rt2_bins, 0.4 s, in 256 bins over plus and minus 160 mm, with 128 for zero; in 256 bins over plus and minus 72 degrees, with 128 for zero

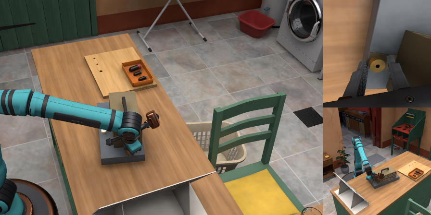R 578 -322 68, 11 23 -97, 0 97 23, 34. Base. Camera -6 -1228 1312, 47 57 -67, 80 -60 5

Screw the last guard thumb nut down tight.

0 128 128 128 127 126 134 211 128 128 128
